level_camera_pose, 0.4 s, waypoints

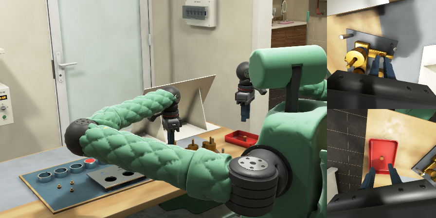R 346 617 1873, 0 100 0, -48 0 -88, 37. L 11 675 1716, 0 100 0, -23 0 97, 13. Camera 737, -1 29 96, 100 3 0
R586654718500600500452500412037 L503669679500600500477500597013

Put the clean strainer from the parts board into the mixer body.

R586654718500600500453500412037 L503670679500600500476500597010
